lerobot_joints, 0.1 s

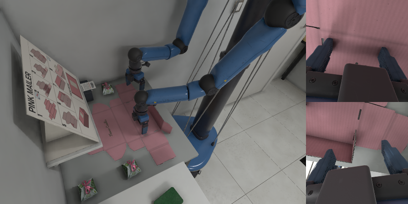R joints -9 5 99 0 -104 -15, 458 -152 115, 0 0 -100, 41 -91 0, 94. L joints -22 19 62 0 -81 22, 509 47 15, 1 0 -100, 0 -100 0, 94. Torso joints 788. Base. Camera 772 572 875, -35 -56 -75, -89 45 8
{"right_j1.pos": -9.4, "right_j2.pos": 5.0, "right_j3.pos": 99.3, "right_j4.pos": 0.3, "right_j5.pos": -104.3, "right_j6.pos": -15.0, "right_grip.pos": 100, "left_j1.pos": -21.5, "left_j2.pos": 19.2, "left_j3.pos": 62.0, "left_j4.pos": -0.1, "left_j5.pos": -81.0, "left_j6.pos": 21.8, "left_grip.pos": 100, "t1.pos": 788.3, "forward.pos": 0.0, "left.pos": 0.0, "turn_left.pos": 0.0}

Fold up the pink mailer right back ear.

{"right_j1.pos": -7.3, "right_j2.pos": 11.6, "right_j3.pos": 89.9, "right_j4.pos": 0.5, "right_j5.pos": -101.7, "right_j6.pos": -6.0, "right_grip.pos": 100, "left_j1.pos": -21.5, "left_j2.pos": 19.5, "left_j3.pos": 58.9, "left_j4.pos": 0.0, "left_j5.pos": -78.7, "left_j6.pos": 21.9, "left_grip.pos": 100, "t1.pos": 787.2, "forward.pos": 0.0, "left.pos": 0.1, "turn_left.pos": 0.0}
